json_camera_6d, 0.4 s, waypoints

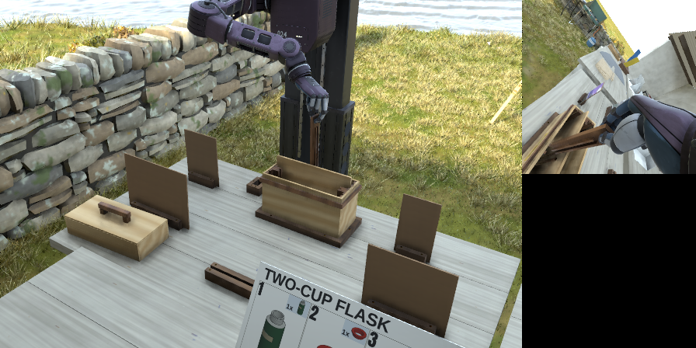R 151 -153 1452, -5 96 26, 76 21 -62, 1, tips 13 32 104, 20 45 105, 5 46 105, -9 36 47, -18 35 42. Base. Camera 893, 1 -87 -49
{"arm": {"position": [0.151, -0.153, 1.452], "rotation": [0.650, -0.171, 0.740, 0.758, 0.206, -0.618], "gripper": 0.001, "thumb": [0.013, 0.032, 0.104], "index": [0.020, 0.045, 0.105], "middle": [0.005, 0.046, 0.105], "ring": [-0.009, 0.036, 0.047], "little": [-0.018, 0.035, 0.042]}, "base": [0.000, 0.000, 0.000]}

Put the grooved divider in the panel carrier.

{"arm": {"position": [0.149, -0.151, 1.455], "rotation": [0.597, -0.191, 0.779, 0.800, 0.215, -0.560], "gripper": 0.000, "thumb": [0.021, 0.072, 0.077], "index": [0.014, 0.022, 0.091], "middle": [0.003, 0.023, 0.087], "ring": [-0.009, 0.036, 0.046], "little": [-0.018, 0.035, 0.043]}, "base": [0.000, 0.000, 0.000]}
